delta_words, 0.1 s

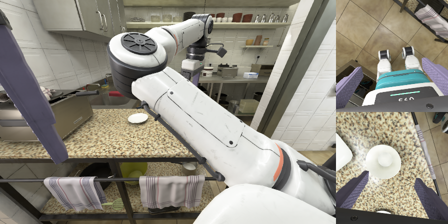R 93 177 475, -4 99 13, -52 9 -85, 99. L -169 90 40, 0 100 0, 70 0 71, 128. Camera 408, 0 46 89, 100 0 0

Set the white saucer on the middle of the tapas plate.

R left 6 down 5 away 6 tipaway 2 ccw 3 L left 6 up 7 near 11 tipaway 0
